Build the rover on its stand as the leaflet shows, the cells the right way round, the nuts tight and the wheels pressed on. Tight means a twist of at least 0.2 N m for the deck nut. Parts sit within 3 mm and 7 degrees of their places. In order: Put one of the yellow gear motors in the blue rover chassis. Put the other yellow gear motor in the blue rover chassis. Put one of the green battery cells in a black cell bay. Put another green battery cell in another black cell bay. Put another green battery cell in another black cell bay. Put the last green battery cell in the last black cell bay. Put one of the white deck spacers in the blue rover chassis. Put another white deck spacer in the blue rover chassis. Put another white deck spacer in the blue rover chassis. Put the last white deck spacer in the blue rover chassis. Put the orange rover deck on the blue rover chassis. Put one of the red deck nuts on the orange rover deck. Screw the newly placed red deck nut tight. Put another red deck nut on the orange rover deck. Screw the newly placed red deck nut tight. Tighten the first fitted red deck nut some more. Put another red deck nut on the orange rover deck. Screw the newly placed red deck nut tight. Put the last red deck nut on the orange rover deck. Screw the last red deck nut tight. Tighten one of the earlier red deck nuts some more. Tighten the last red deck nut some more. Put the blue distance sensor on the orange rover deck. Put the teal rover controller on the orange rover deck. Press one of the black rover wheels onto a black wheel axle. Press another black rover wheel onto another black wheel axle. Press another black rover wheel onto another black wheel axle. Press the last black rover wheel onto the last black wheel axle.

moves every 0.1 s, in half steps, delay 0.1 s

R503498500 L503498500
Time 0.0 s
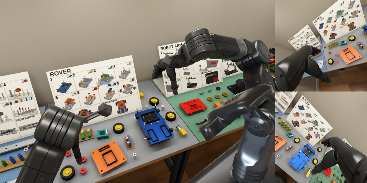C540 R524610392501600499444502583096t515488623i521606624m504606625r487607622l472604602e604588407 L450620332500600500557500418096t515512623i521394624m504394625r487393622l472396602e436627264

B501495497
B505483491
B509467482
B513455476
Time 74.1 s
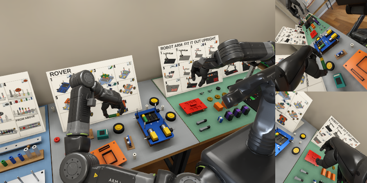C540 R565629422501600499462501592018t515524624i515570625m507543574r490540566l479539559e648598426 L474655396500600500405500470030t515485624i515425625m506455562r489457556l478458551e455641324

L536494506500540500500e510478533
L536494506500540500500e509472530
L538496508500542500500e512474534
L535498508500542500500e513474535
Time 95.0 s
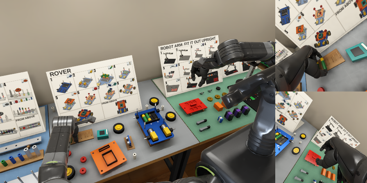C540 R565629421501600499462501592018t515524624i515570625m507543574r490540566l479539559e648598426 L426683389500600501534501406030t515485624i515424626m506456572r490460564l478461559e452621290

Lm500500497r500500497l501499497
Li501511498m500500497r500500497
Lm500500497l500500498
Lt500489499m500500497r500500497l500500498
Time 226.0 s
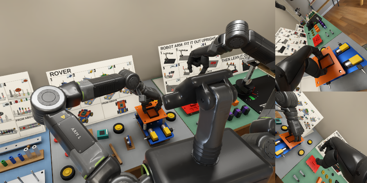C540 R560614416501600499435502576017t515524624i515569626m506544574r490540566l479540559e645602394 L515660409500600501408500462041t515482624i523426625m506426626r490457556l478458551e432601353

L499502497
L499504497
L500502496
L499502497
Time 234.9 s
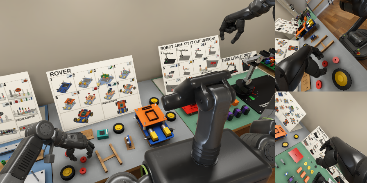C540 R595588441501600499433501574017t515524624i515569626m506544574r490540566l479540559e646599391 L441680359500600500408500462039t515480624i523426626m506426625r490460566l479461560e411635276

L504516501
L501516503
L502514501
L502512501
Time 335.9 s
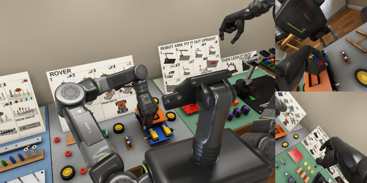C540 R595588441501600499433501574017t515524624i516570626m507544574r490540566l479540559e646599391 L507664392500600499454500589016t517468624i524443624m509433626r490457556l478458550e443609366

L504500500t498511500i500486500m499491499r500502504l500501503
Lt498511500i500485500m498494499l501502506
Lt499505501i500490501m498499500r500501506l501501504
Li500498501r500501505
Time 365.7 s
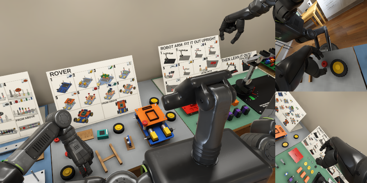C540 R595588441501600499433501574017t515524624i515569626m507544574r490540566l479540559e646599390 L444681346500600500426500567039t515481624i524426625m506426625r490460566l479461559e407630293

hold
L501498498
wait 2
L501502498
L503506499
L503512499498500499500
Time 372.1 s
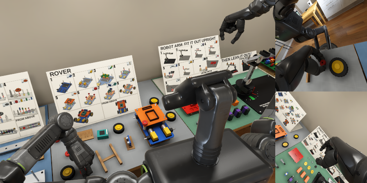C540 R595588441501600499433501574017t515524624i515569626m507544574r490540566l479540559e647599390 L444685346500600499426501568017t515470624i524438625m506438625r490457556l478459551e407629294

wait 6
L500502500
L500498500
L500490500
L502480501
L507464503500496500500t501488497
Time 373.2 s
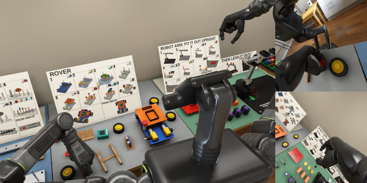C540 R595588441501600499433501574017t515524624i515569626m507544574r490540566l479540559e647599390 L444685346500600499426501568017t516470624i524438626m506438625r490457556l478459551e407629294

L513452505500492500500
L519442507502488501500
L520438510502484501500
L522440515500480500500
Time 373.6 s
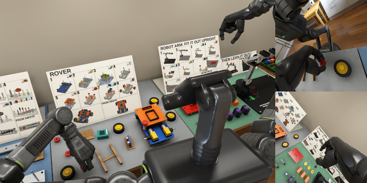C540 R595588441501600499433501574017t515524624i515569626m507544574r490540566l479540559e646599390 L446677347500600500423500564017t515470624i524438626m506438625r490457556l478459551e407628294

L526448521500476500500
L532460527500468500500
L537470531500462500500e500484511
Re497500501 L540476535501460498500
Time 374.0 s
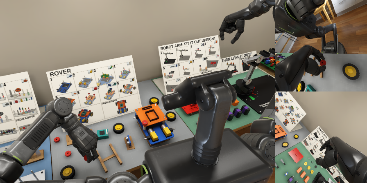C540 R595588441501600499433501574017t515524624i515569626m507544574r490540566l479540559e646599390 L451667352500600500414500551017t515470624i524438626m506438625r490457556l478459551e407626296

L540480535501458498500e500488511
Re496504505 L540482535501458498500
R501494498500500500500 L540476535502458501500e502482507
R501502498 L541480533500458500500
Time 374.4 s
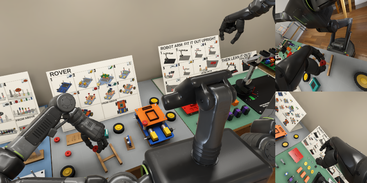C540 R595587441501600499433501574017t515524624i515569626m507544574r490540566l479540559e647598390 L459662359500600500403500525017t515470624i524438626m506438625r490457556l478459551e407624299

L542478536502458501500
L543480534501458498500
L542478536503460499500
L538478536501460498500e503480514
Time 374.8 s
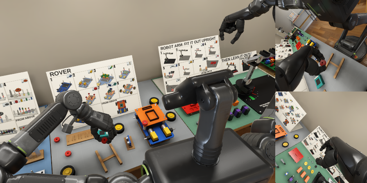C540 R595588441501600499433502574017t515524624i515569626m507544574r490540566l479540559e647598390 L467659366500600500400500496017t515470624i524438626m506438625r490457556l478459551e407621302

L539478537502458501500
L539480537502458501500
L542482536502458501500
L543484534501458498500
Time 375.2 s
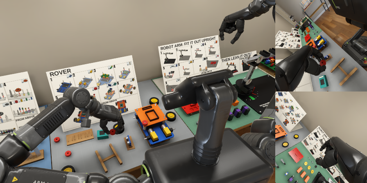C540 R595588441501600499433502574017t515524624i515569626m507544574r490540566l479540559e647598390 L475655374500600500405500469017t515470624i524438626m506438625r490457556l478459551e408617306

L542484531501458498500e510468525
L544488530501458498500
L545492528502458501500
L548496525502460501500
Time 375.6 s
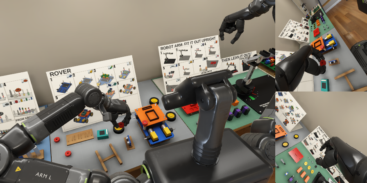C540 R595588441501600499433502574017t515524624i515569626m507544574r490540566l479540559e646599391 L483652381500600500418500443017t515470624i524438626m506438625r490457556l478459551e410611312

L546496520502462501500
L532498510501474498500e517466522
hold
hold
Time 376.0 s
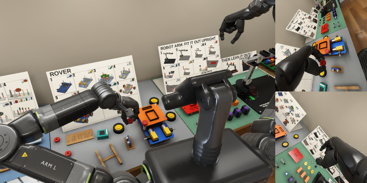C540 R595588441501600499433502574017t515524624i515569626m507544574r490540566l479540559e646599391 L492652385500600501434500425017t515470624i524438625m506438625r490457556l478459551e414603319

hold
hold
hold
hold
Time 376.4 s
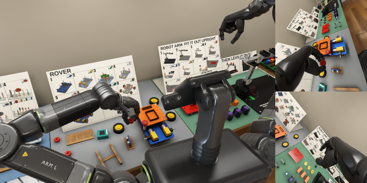C540 R595588441501600499433502574017t515524624i515569626m507544574r490540566l479540559e646599391 L492652385500600501434501425017t515470624i524438625m506438625r490457556l478459551e414603318

L499498497
hold
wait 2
L518502505500484500500
L536504512500468500500
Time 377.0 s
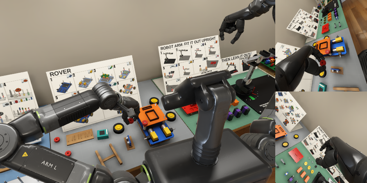C540 R595588441501600499433502574017t515524624i515569626m507544574r490540566l479540559e646599391 L492652385500600501435501424017t515470624i524438625m506438625r490457556l478459551e414603318

L551504518500458500500
L552504520500458500500
L552502522502458501500
L550502521502458501500
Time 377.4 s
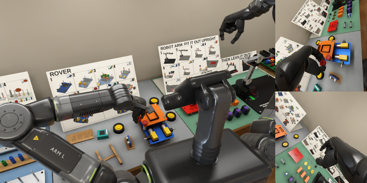C540 R595588441501600499433502574017t515524624i515569626m507544574r490540566l479540559e646599391 L501653389500600500457500410017t515470624i524438625m506438625r490457556l478459551e420594327

L550502521500458500500
L548504521501458498500
L548504521501458498500e582452560
L546504520502458501500
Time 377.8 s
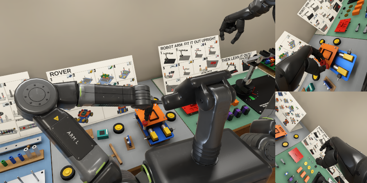C540 R595588441501600499433502574017t515524624i515569626m507544574r490540566l479540559e646599391 L511654394500600500484500401017t515470624i524438625m506438625r490457556l478459551e434584339

L548502521502458501500
L549504519500458500500
L547504518501458498500
L546504520501458498500e593482536
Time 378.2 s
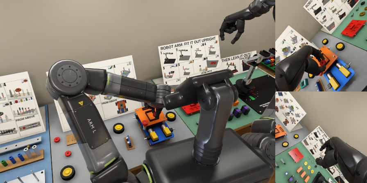C540 R595588441501600499433502574017t515524624i515569626m507544574r490540566l479540559e647598391 L520655398499600500512500401017t515470624i524438625m506438625r490457556l478459551e451577350

L544504519500458500500
L538504517500460500500
L528506511502470501500
L517510506502480501500
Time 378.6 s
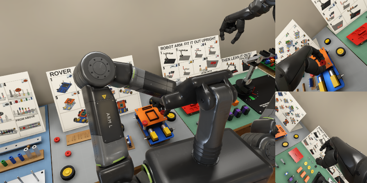C540 R595588441501600499433502574017t515524624i515569626m507544574r490540566l479540559e646599391 L528656402499600500539500408017t515470624i524438625m506438625r490457556l478459551e468574357

L506512502500488500500
L502512501501490498500
L499512497500492500500
L499512497500492500500
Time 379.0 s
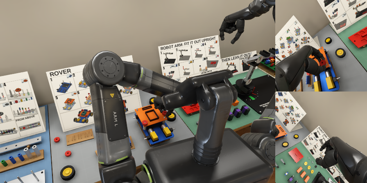C540 R595588441501600499433502574017t515524624i515569626m507544574r490540566l479540559e646599391 L530659403499600501547501412017t515470624i524438625m506438625r490457556l478459551e474575359

L499510497500494500500
L499508497500494500500
hold
hold
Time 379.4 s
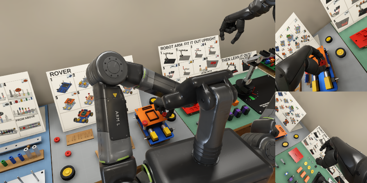C540 R595588441501600499433502574017t515524624i515569626m507544574r490540566l479540559e646599391 L530661403499600500551501414017t515470624i524438625m506438625r490457556l478459551e476576361

hold
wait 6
L499500497
hold
L499502497
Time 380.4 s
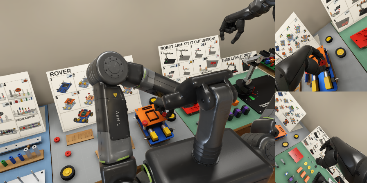C540 R595588441501600499433502574017t515524624i515569626m507544574r490540566l479540559e646599391 L530661403499600500551501414017t515470624i524438625m506438625r490457556l478459551e477576361

L499502497
L499504497t501488497i498510497m500503499
L499504497
hold
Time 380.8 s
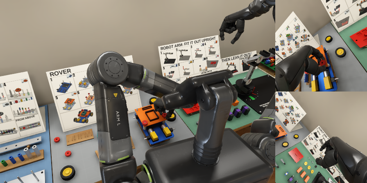C540 R595588441501600499433502574017t515524624i515569626m507544574r490540566l479540559e646599391 L530662403499600500551501414017t514471624i523439625m506438625r490457556l478459551e477576361

L499502497e497510507
Le491516512
hold
Le495510509
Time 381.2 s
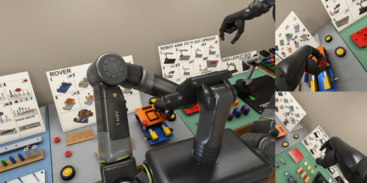C540 R595588441501600499433502574017t515524624i515569626m507544574r490540566l479540559e646599391 L530663403499600500551501414018t514471624i523439625m506438625r490457556l478459551e476578362

L501496498
Lt504487497i499508497
hold
hold
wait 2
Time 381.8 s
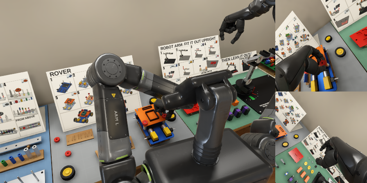C540 R595588441501600499433502574017t515524624i515569626m507544574r490540566l479540559e646599391 L530663403499600500551501414017t514471625i524439625m506438625r490457556l478459551e475579363

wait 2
L499498497
L499498497500502500500
L500498496500508500500
L500498496500516500500
L499498497501528498500t503489497
L499498497501540498500
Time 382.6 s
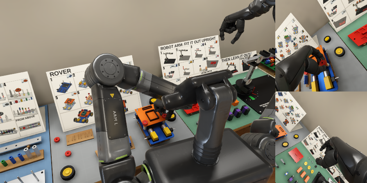C540 R595588441501600499433502574017t515524624i515569626m507544574r490540566l479540559e646599391 L530663403499600500545501411017t515470625i524438625m506438625r490457556l478459551e474579363

L499498497500556500500
L499500497500570500500e433516489
L499500497500576500500
L500498496501578498500
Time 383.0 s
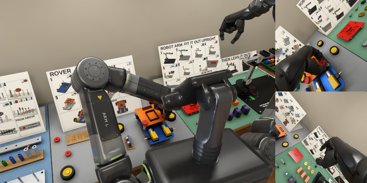C540 R595588441501600499433502574017t515524624i515569626m507544574r490540566l479540559e646599391 L530663403499600501507501400018t516471625i524439625m506438625r490457556l478459551e464581362

L500498496500578500500
L500498496500578500500e436534484
L500498496500578500500
L500498496501576498500
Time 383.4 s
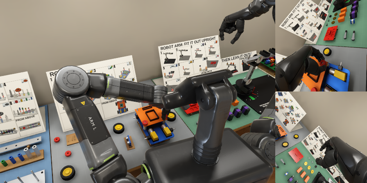C540 R595588441501600499433502574017t515524624i515569626m507544574r490540566l479540559e646599391 L531663403499600501456500410018t516471624i524438625m506438625r490457556l478459551e449588359

L501500496501578498500
L501500496500578500500
L501500496500578500500
L500500496500578500500
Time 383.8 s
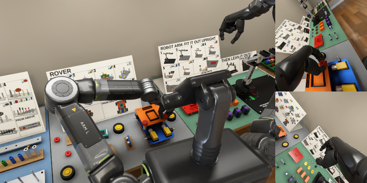C540 R595588441501600499433502574017t515524624i515569626m507544574r490540566l479540559e646599391 L531663403500600500417500444018t515471625i523439625m506438625r490457556l478459551e440597359

L500500496500578500500
L500500496500580500500e510570534
L500500496500578500500
L498498495500578500500t501488497i499506498m500502499
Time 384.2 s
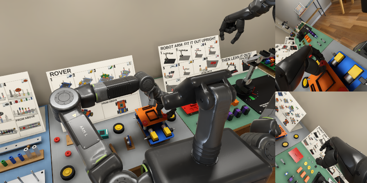C540 R595588441501600499433502574017t515524624i515569626m507544574r490540566l479540559e646599391 L531663402501600500400501493018t516472625i523439625m506438625r490457556l478459551e439612364

L498500495500578500500
L500500496499580502500e553530542
L500500496501580503500
L499500497501578503500
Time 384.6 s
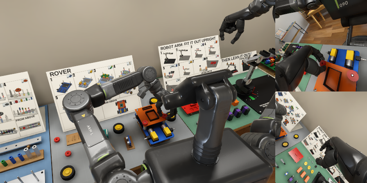C540 R595588441501600499433502574017t515524624i515569626m507544574r490540566l479540559e646599391 L531663402501600500410501544018t515472625i523440625m506438624r490457556l478459551e446621371

L499500497499578502500e570510536
L499500497499578502500
L499500497501580503500
L499500497501580503500t499488497e574498524
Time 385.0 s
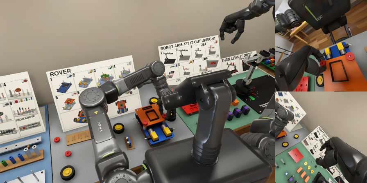C540 R595588441501600499433502574017t515524624i515569626m507544574r490540566l479540559e646599391 L531663402501600499444501583018t516472625i523439625m506438624r490457556l478459551e458623378

L499500497501578503500e572480519
L499498497501578503500e568466513
L501498498501578503500e565458508
L500498500501578503500e562460505
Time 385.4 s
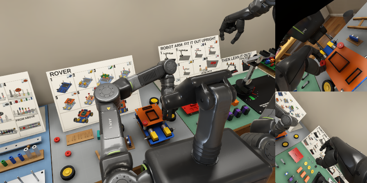C540 R595588441501600499433502574017t515524624i515569626m507544574r490540566l479540559e646599391 L531663401501600499493501600018t516472625i524439625m506438624r490457556l478459551e470621382

L498498499501566503500e552458499
L498498499504554501500e542458497
L499498497504538501500e532462495
L499500497501526503500
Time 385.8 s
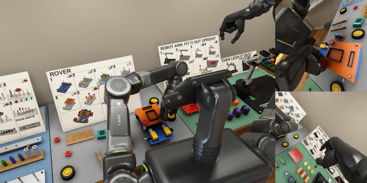C540 R595588441501600499433501574017t515524624i515569626m507544574r490540566l479540559e646599391 L530664402501600499534500594018t516471625i524438625m506438625r490457556l478459551e480613382

L498498499501514503500
Le511490498
hold
L501498498
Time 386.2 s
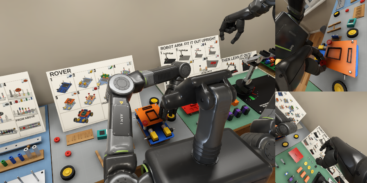C540 R595588441501600499433502574017t515524624i515569626m507544574r490540566l479540559e646599391 L530663402500600499543501590018t516471624i524438625m506438625r490457556l478459551e482610381

Lt498489497i499508498
hold
hold
R500496496
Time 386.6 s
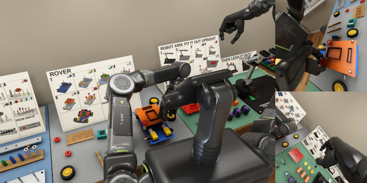C540 R595588441501600499433502574017t515524624i515569626m507544574r490540566l479540559e646598391 L530664402500600499542501591018t515470624i524438625m506438625r490457556l478459551e483609381

hold
L499498497t499495499i499504499m500501500
Lt500499500i499500500m500501500
Lt500501500i500499500m500499500
Lt500501500i500498500m500498500
Lt499502500i500498500m500497500
Lt500503500i500497500m500497500
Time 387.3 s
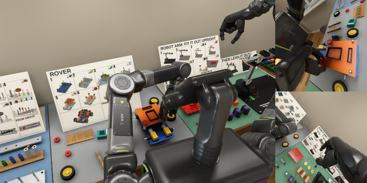C540 R595588441501600499433502574017t515524624i515569626m507544574r490540566l479540559e646598390 L531664402500600499543501590021t516472625i524436626m506437625r490457556l478459551e483609381

Lt500508500i500490500m500492500r500502504l500500502
Lm500492500l500501503
Lr500502507l501502506
Li499498499r500500504l500501504
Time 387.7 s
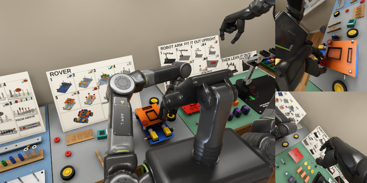C540 R595588441501600499433502574017t515524624i515569626m507544574r490540566l479540559e646598391 L530664402500600499542501591035t515479625i524428626m506429625r490458559l478459552e483609381

Li499500500r500500504
Ll500500502
Lr500500502
Lt500499500r500501502l501501503
L498498499500496500500
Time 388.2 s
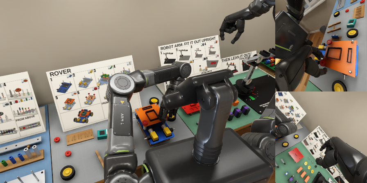C540 R595588441501600499433502574017t515524624i515569626m507544574r490540566l479540559e646598391 L530664402500600500542501591039t515481625i523426626m506427625r490459564l479460558e483609381

L496498499500490500500e497510503
L497498497500476500500e487522506
L499498497500464500500
L499496497500448500500
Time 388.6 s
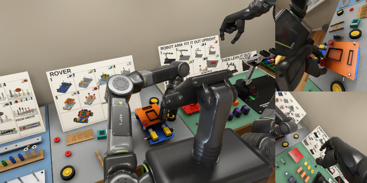C540 R595588441501600499433502574017t515524624i515569626m507544574r490540566l479540559e646599391 L530663402499600499533501594038t515480625i523426626m506427625r490460566l479461560e481611381

L499492497502432501500
L500490496501418498500e442518495
L499488497501408498500
L497490497501402498500
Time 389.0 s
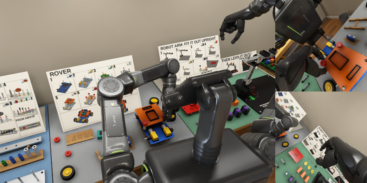C540 R595588441501600499433501574017t515524624i515569626m507544574r490540566l479540559e646599391 L531662402500600500486500599038t515480625i523426626m506427625r490460566l479461560e473613381

L497488497500400500500e417490470
L498492495501398498500
L499494497501398498500e418474456
L499498497501398498500
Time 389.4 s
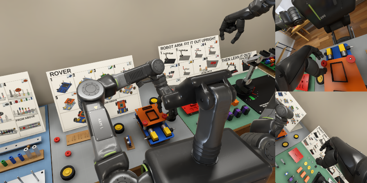C540 R595588441501600499433501574017t515524624i515569626m507544574r490540566l479540559e646599391 L531661402500600500427500568038t515480625i523426626m506427625r490460566l479461560e457613376

L499498497501398498500e437456448
L499498497503398499500
L499496497503400499500e470418439
L500498496503400499500
